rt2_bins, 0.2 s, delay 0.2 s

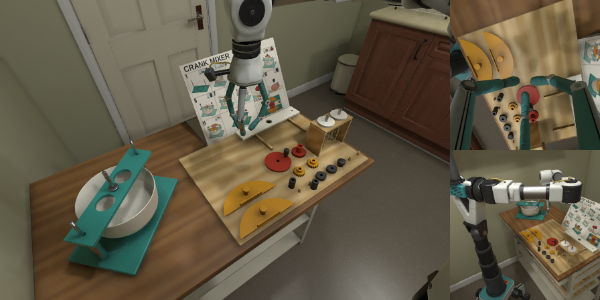R 414 -332 207, 1 0 -100, 22 -98 0, 22, tips 0 -17 200, 15 9 199, -15 9 199. Base. Camera 216 132 616, 35 -62 -70, -89 -45 -5

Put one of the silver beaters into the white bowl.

0 104 100 125 128 128 119 223 128 128 128 128 128 128 128 128 128 128 128 128
